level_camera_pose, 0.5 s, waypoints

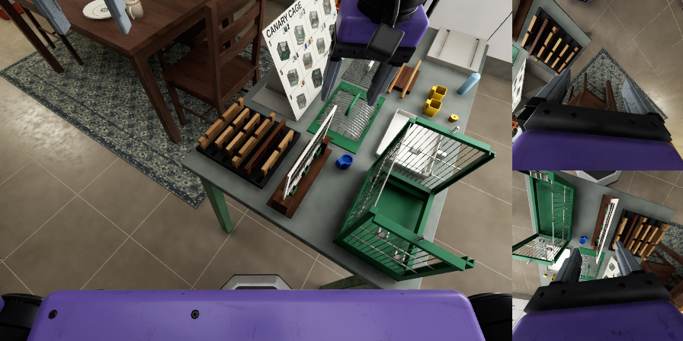R 149 268 298, 0 100 -1, -99 1 14, 62. L -273 222 410, 0 100 0, -100 0 0, 94. Base. Head 0 60. Camera 633, 0 87 50, 100 0 0
R537567324500600499401501514062 L432555353500600500400500500094 B500500500 E500500

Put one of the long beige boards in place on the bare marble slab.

R516584341500600500409500541039
